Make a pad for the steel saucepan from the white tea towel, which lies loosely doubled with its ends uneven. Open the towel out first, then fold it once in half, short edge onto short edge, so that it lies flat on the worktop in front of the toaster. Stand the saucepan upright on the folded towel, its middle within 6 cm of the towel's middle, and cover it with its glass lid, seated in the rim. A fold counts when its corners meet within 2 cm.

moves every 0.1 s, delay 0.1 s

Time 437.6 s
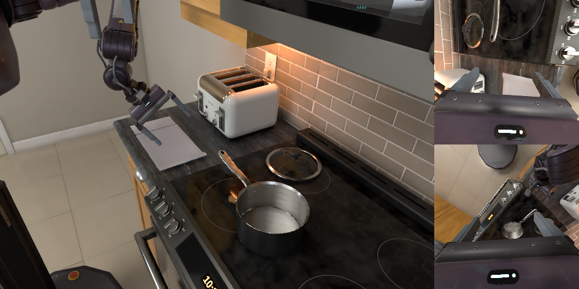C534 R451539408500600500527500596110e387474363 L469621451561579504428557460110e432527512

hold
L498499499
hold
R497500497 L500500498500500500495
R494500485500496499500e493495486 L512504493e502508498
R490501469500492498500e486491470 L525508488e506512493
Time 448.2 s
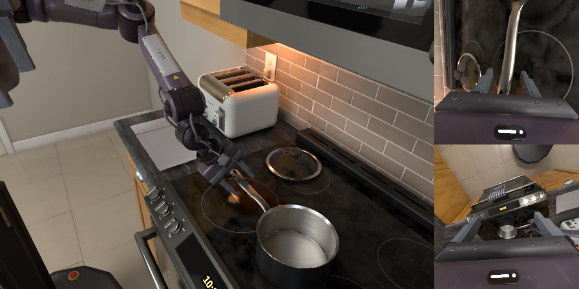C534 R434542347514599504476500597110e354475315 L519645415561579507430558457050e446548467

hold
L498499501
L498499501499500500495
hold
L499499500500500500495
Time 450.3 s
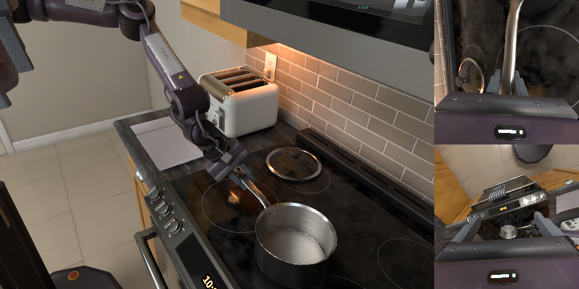C534 R434542347514599504476500597110e354475314 L524646421561579498424557469023e446546474

L519499528499515499505
R498499501 L520498527499515499500e498502517
L521498525500516500500e497506513
L522498523500516500500e497510508
L521498521499514500505e497512503
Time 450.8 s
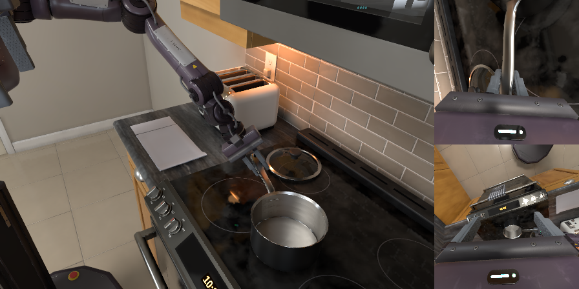C534 R434542348514599504476500597110e353475314 L536646434557579479418557494023e445546484

L517498518499512500500
L509498511499507499500
L502498504
L498499502500499500500
hold
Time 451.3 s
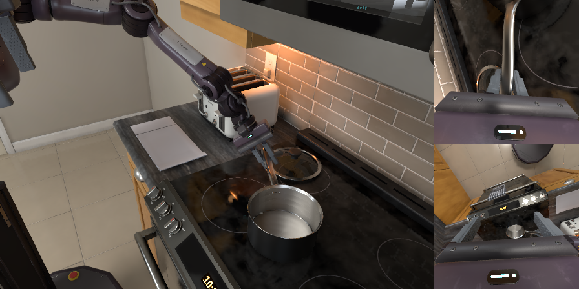C534 R434542348514599503476500597110e353475314 L541646439555579472419558503022e444548485

L499499501500499500533
hold
hold
hold
hold
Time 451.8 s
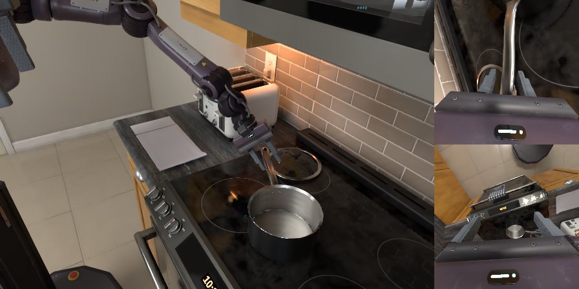C534 R434542348514599503476500597110e354475315 L541646439555579472418558503055e444548484

hold
L496497500
L490487504
L482477509499499500500
R498499501 L473472513497495501500
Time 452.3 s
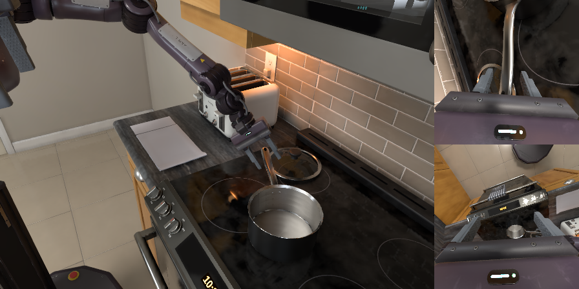C534 R434542347514599504476500597110e353475314 L537641441555579472418558502055e443543491

L466475515493490502500
L464485515489484503500
L466496513486480504500
L468502511485479504500
L468503511486478504500
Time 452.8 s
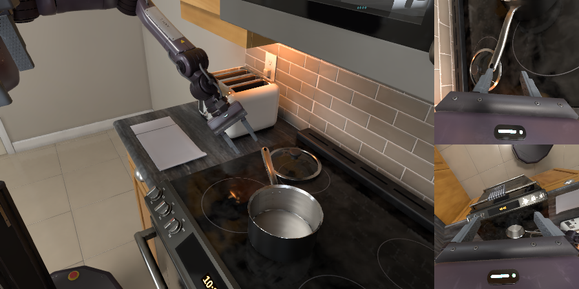C534 R434541348514599503476500597110e354475315 L519635449559576474420550465055e433539512

L468503511486478504500
L468503512485478504500
L467503513485478504500
L465503514486478504500
L465503515486478503500
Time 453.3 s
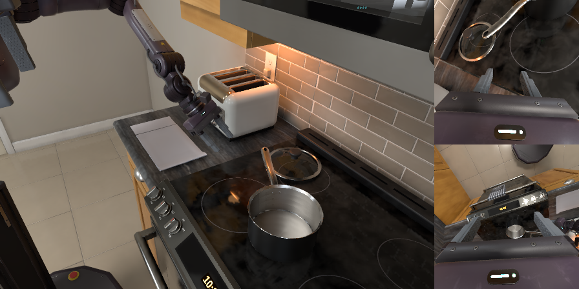C534 R434541348514599503476500597110e354475315 L502637456563575479442528424055e421542524

L465504517486478503500
L463505521487477503500
L461505524489476502496
L458506529490477502500
L457507533492478501493
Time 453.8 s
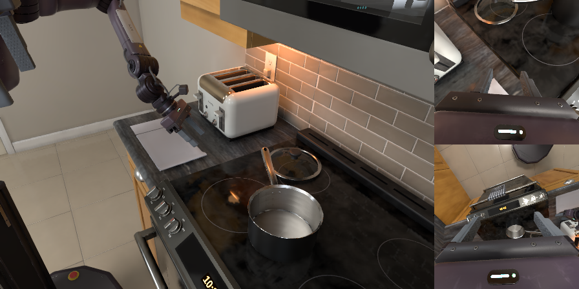C534 R434541348514599503476500597110e354475315 L481640468567574491480506402055e408541534

L458507535495479500500
L459507537497481500494
L460508539498482500500
L461508539500483500497
L461508539501483500500
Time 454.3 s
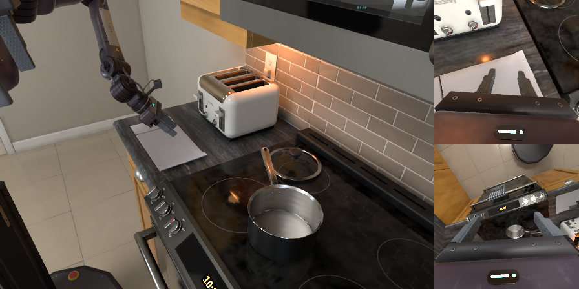C534 R434541348514599503476500597110e354475315 L459644489566574511516499401042e395538539

L461508540500483500497
L461508539500484500500
L462507538501485500500
L468506531501487500500
L476505523500490500500
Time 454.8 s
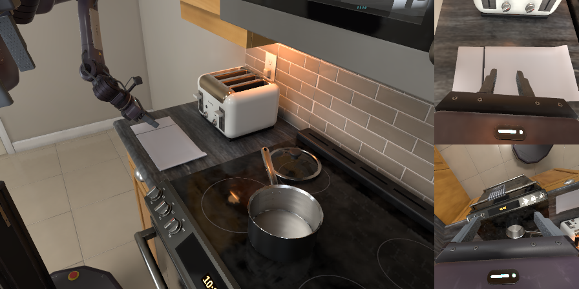C534 R434541348514599503476500597110e354475315 L439648510560574529544500410039e390535541

L487502512500494500500
hold
hold
hold
hold
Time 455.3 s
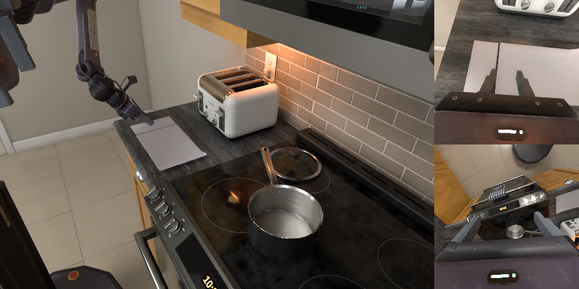C534 R434541348514599503476500597110e354475315 L436649513558574533549500413039e390535541

hold
L498499499
L498499498
hold
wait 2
L504511503499500501500
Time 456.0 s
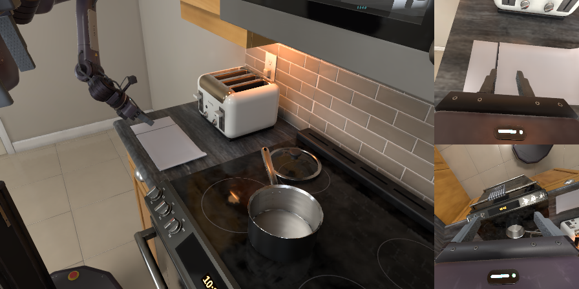C534 R434541348514599503476500597110e354475315 L436649513558575533549500413039e390535541

L510521506498500503500
L511521507498500504500
L508517506498500504500
L504512503
L501507501
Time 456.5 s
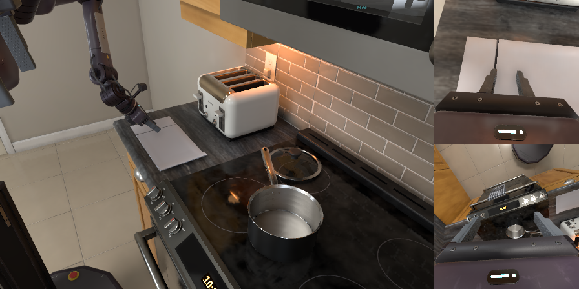C534 R435542348514599503476500597110e354475315 L441659516554579530549500413039e394538540

L500506500
L499506500
L499506500
L500506500
L500504500
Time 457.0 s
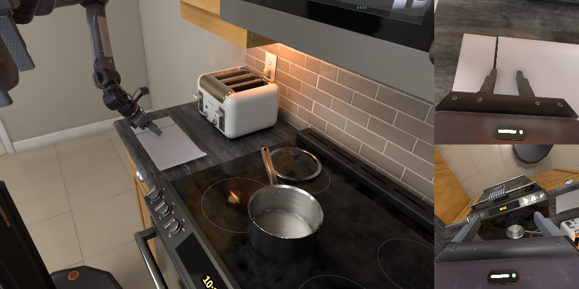C534 R434541348514599503476500597110e354475315 L442663517554578530549500413039e396540539

L499503500500501500497
L499503500500501500496
L499503500499500501508
hold
hold
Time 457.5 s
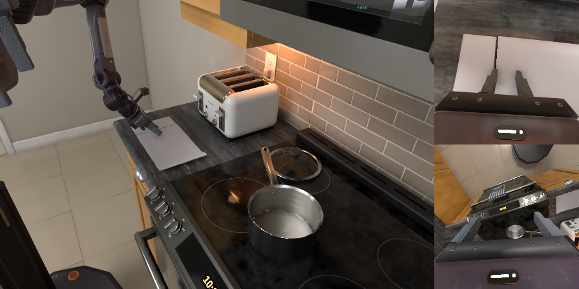C534 R434542348514599504476500597110e354475315 L442663517554579530549500413037e396540539

hold
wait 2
L499501500500500499497
L498500500500500499490
L498500500500500499500
L498500500501500498490
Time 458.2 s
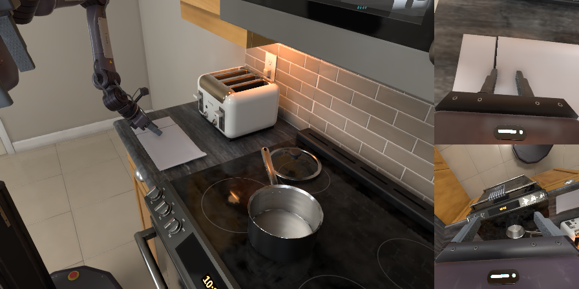C534 R434541348514599503476500597110e354475315 L442662517555578531549500413028e396541539

L498500500501501497490
L499500500501501497490
L499500499502500498490
L499500499502500498500
L498500499501500497491
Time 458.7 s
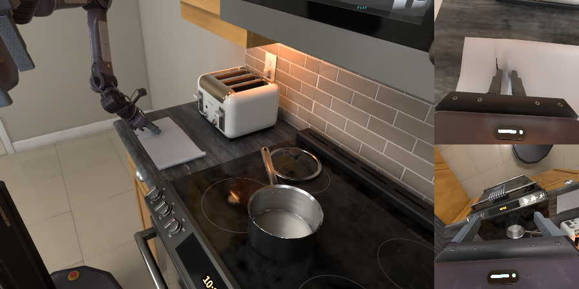C534 R434541348514599503476500597110e354475315 L442662517559574533548500412018e398543538

L498500500501500497491
L498500500501500498495e501507498
L498500500501500498500e499506499
L498500500500500500500
L498500500500500502500
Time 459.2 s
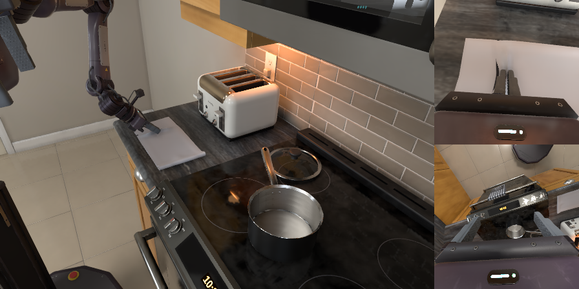C534 R434541348514599503476500597110e354474315 L442662517561572533549499413002e399545537

L499501500499500502500
L499499499499500502500
L501492496499500502500
L504483492
L505476488
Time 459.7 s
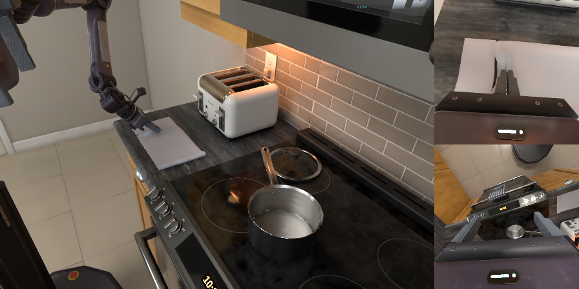C534 R434541348514599503476500597110e354474315 L443659515559574532549500413002e396541538

L504473487
L504477489
L503483492
L502490495
hold
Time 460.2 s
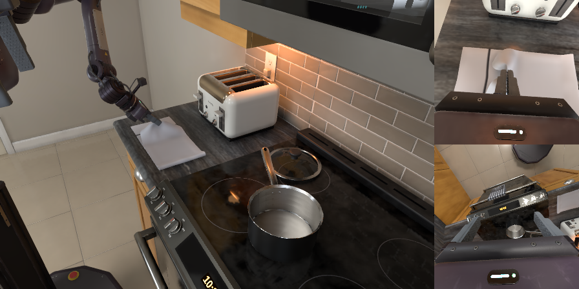C534 R434541348514599503476500597110e354474315 L445649510559574532549500413002e392536540

hold
hold
hold
hold
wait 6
L504490489
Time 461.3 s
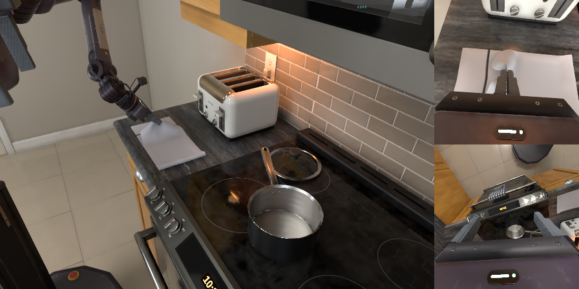C534 R434541348514599503476500597110e354474315 L446649510559574532549500413002e393536540

L510482478
L513478472
L514477471
L513479472499500501500
L511484475
